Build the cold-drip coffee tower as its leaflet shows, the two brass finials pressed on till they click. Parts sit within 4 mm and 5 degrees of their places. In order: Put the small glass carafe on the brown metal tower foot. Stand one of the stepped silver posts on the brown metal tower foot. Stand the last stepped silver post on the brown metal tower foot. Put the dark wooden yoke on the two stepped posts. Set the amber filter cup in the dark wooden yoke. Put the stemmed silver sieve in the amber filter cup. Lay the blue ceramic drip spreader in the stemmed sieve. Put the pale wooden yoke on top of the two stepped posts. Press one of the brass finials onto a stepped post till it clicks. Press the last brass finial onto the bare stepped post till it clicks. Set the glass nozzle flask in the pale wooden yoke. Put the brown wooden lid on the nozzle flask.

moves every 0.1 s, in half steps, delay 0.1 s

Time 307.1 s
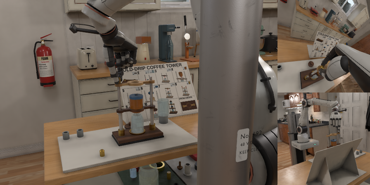C515 R478550495504600507535492593003t521549676i523582678m509564589r486560580l469560572e529474375

Rt500499500i499501500r500499500
R501490499t500499500i499502500
R500480497t500498500
R501466493t500495500i499507499m500499502r500500502l500499502
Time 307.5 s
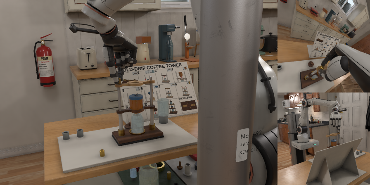C515 R478549495504600507535492593006t521547676i522585679m509564589r486559580l469560572e529474375

R503458486t500489500i499513499m500500503r500497504l500500504
R507466473500498500500t500485500i499516499m500499510r500498508l500499505
R512480460499496499500t501489500i500511500m500499507r500499506l501497508
R517504446497492500500t500495500m500496507r500500504
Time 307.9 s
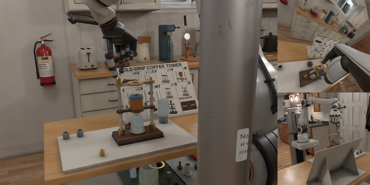C515 R479542491504600507534492594026t521534676i521599678m509562596r486557586l468558577e531473372

R517526435497490500500m500498505r500500503l501499503
R509552427496488501500m499501506r500500503l501500502
R495572429496484501500m499502505r500500503l501500502
R479586439496484501500m500501502r500500503
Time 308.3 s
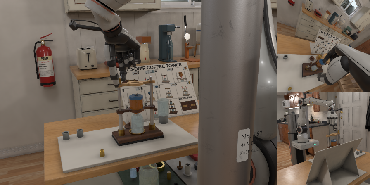C515 R481550477503600505526494596029t521531676i522602678m509561603r486557590l470556583e538470362

R468586450496484501500m500501501r500500503l500499502
R461588460494482503500
R458592466494482503500
R456590473496484504500m500500501
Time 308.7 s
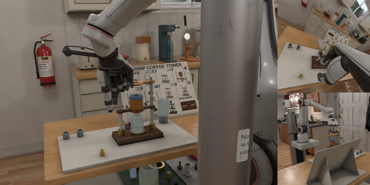C515 R473570467502600503513497599030t521531676i522602678m509562605r486557594l469555585e539469359

R458594477497484503500
R465592481497488503500
R472586486497492503500
R486568494500496503500
